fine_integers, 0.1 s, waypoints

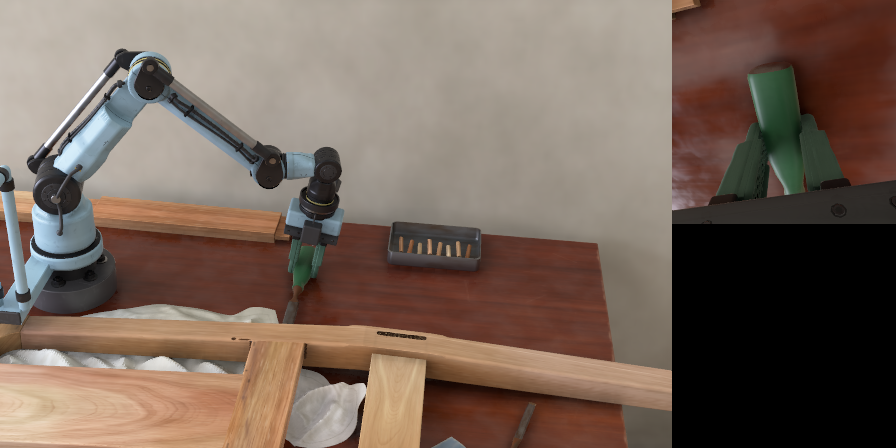R 400 96 823, -18 0 -98, 98 0 -18, 30. Camera 628 -1559 1947, -9 85 -53, 99 12 2
40034,9636,82336,-21252,-21292,1856,3004

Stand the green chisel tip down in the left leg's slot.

40056,9542,83879,-21200,-21359,1844,0
